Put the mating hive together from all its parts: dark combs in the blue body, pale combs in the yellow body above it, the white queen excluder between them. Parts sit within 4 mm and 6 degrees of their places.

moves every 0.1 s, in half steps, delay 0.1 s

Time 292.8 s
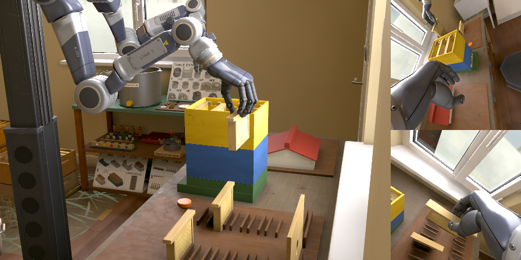C516 R528563534507600506595495468015t516531625i521561626m504561626r488559622l472557609e434556550 L503559678500600499486501599033t515477625i521429625m504429625r488429621l473427609e433538712

R490434533504498499500
R487452547
R481470561
R479480569
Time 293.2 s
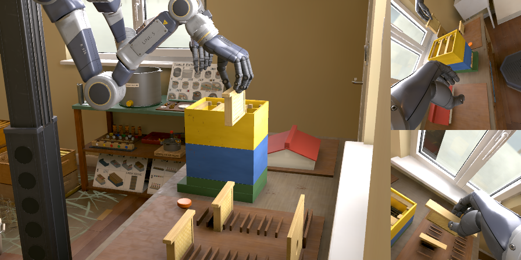C516 R526551543507599509595496469015t516531625i521561626m504561626r488559622l472557609e440554550 L503559678500600499486501599033t515477625i521429625m504429625r488429621l473427609e433538712

R477488572
R477492572
R479496571
R486498572
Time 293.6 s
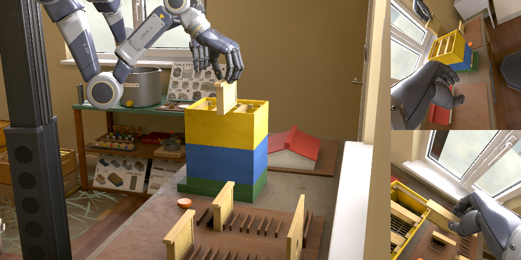C516 R522548559507599509595496469015t516531625i521561626m504561626r488559622l472557609e439555553 L502559678500600499486501599033t515477625i521429625m504429625r488429621l473427609e433538712

R490496573
R494494574
R498494576
R506498574t499516495m500498499r500498499
